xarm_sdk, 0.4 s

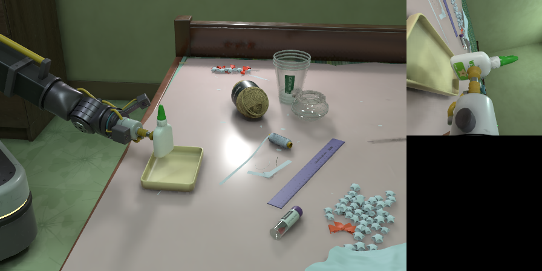R 706 383 82, 94 34 -1, 1 0 100, 0. Camera 1550 -112 615, -71 51 -48, 60 80 -2
arm.set_servo_cartesian([705.7, 382.7, 82.2, 90.3, -0.1, 110.2])
arm.set_gripper_position(0)

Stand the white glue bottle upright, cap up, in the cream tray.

arm.set_servo_cartesian([705.7, 382.7, 71.6, 90.3, -0.1, 110.1])
